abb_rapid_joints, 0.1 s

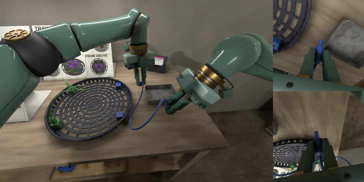R joints 109 47 -78 116 -90 86 120, 468 -83 118, -13 55 -83, -97 -22 0, 16. L joints 121 6 -96 57 -104 117 39, 607 19 110, -18 -10 -98, 46 -89 0, 16. Torso joints 150. Base. Head 5 42. Camera 242 7 386, 74 6 -67, 9 -100 0
T_ROB_R: MoveAbsJ [109.0,47.1,-78.0,115.8,-90.1,85.9,120.1], vmax, fine, tool0;
T_ROB_R: g_MoveTo 15.6;
T_ROB_L: MoveAbsJ [121.4,5.8,-96.1,56.7,-104.3,117.0,39.3], vmax, fine, tool0;
T_ROB_L: g_MoveTo 15.6;
Set_torso [150.2];
Set_base [0.0,0.0,0.0];
Set_head [4.9,41.9];

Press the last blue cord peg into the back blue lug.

T_ROB_R: MoveAbsJ [108.1,43.8,-77.1,114.2,-89.7,83.9,122.3], vmax, fine, tool0;
T_ROB_R: g_MoveTo 0.0;
T_ROB_L: MoveAbsJ [120.6,7.6,-95.3,52.6,-102.0,119.5,41.0], vmax, fine, tool0;
T_ROB_L: g_MoveTo 0.0;
Set_base [-0.1,-0.2,0.0];
